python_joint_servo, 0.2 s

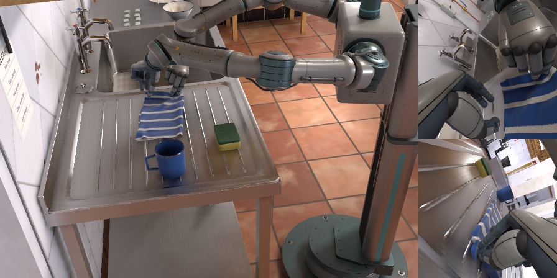R joints 109 4 39 49 34 -62 -101, 669 69 914, 35 29 -89, -32 93 17, 0, tips 13 40 123, 24 49 119, 5 51 125, -8 28 64, -17 31 56. L joints 106 32 71 57 -43 -55 -26, 738 156 973, 22 6 -97, -60 80 -9, 26, tips 15 -27 122, 24 -68 123, 6 -68 123, -8 -32 78, -18 -32 70. Torso joints 736. Camera 295 1423 1720, 16 -79 -59, -99 -15 -5
right.servo_j([1.906, 0.070, 0.677, 0.854, 0.585, -1.078, -1.768])
right.gripper.move(0.000)
right.move_thumb(0.013, 0.040, 0.123)
right.move_index(0.024, 0.049, 0.119)
right.move_middle(0.005, 0.051, 0.125)
right.move_ring(-0.008, 0.028, 0.064)
right.move_little(-0.017, 0.031, 0.056)
left.servo_j([1.851, 0.564, 1.239, 0.997, -0.753, -0.968, -0.452])
left.gripper.move(0.026)
left.move_thumb(0.015, -0.027, 0.122)
left.move_index(0.024, -0.068, 0.123)
left.move_middle(0.006, -0.068, 0.123)
left.move_ring(-0.008, -0.032, 0.078)
left.move_little(-0.018, -0.032, 0.070)
torso.move(0.736)

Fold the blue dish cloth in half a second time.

right.servo_j([1.895, 0.080, 0.690, 0.854, 0.590, -1.079, -1.792])
right.move_thumb(0.017, 0.061, 0.115)
right.move_index(0.022, 0.044, 0.117)
right.move_middle(0.005, 0.039, 0.118)
right.move_ring(-0.008, 0.028, 0.063)
right.move_little(-0.016, 0.031, 0.057)
left.servo_j([1.787, 0.497, 1.324, 0.890, -0.669, -1.048, -0.658])
left.move_index(0.024, -0.069, 0.124)
left.move_little(-0.018, -0.032, 0.071)
